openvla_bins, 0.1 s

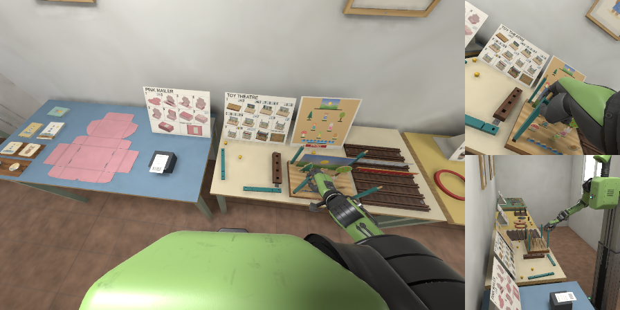R 336 131 676, -2 30 95, 17 -94 30, 15, tips 20 61 115, 22 82 126, 4 98 125, -9 33 67. Base. Camera 1672, 0 -51 -86

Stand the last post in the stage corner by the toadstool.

128 130 131 128 128 128 0 128 128 128 128 128 128 128 128 128 128 128 128 128 128 128
